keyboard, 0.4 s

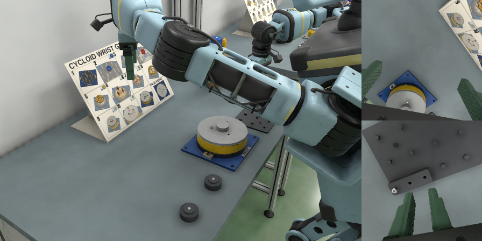R 304 585 1181, -1 100 0, -67 0 -75, 21. L -145 387 890, 0 100 0, -7 0 100, 110. Base. Camera 688, 0 54 84, 100 0 0

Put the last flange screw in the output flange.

R> d30 f23 w41 e5
